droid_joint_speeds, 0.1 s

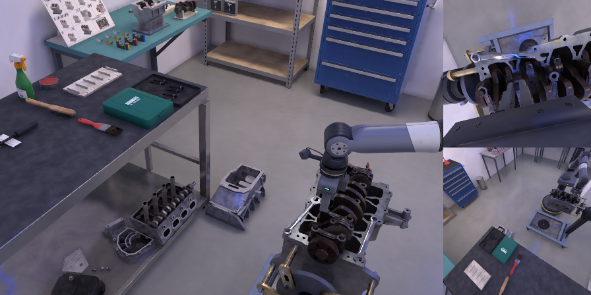R joints -18 52 48 0 80 -166, 627 185 1019, 0 0 -100, 8 -100 0, 13. Torso joints 530. Base. Camera 482 1103 1864, 37 -71 -60, -88 -47 2

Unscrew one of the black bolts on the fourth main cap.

[0.00, 0.00, 0.00, 0.00, 0.00, 0.00, 1.00, 0.000, 0.000, 0.000, 0.00]
